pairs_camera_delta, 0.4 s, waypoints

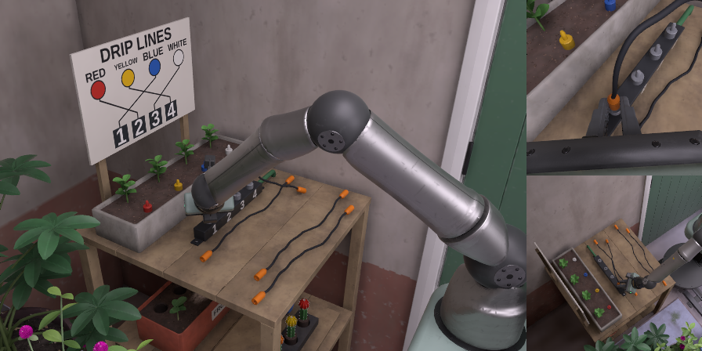R -137 87 1276, -12 25 96, 99 -7 14, 15. Base. Camera 790, 1 -86 -50

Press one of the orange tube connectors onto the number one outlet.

position x=+0 y=+11 z=+6 rotation rx=-0.2 ry=+0.0 rz=-0.1 grip=-15 | base forward=+0 left=+0 turn_left=+0.0
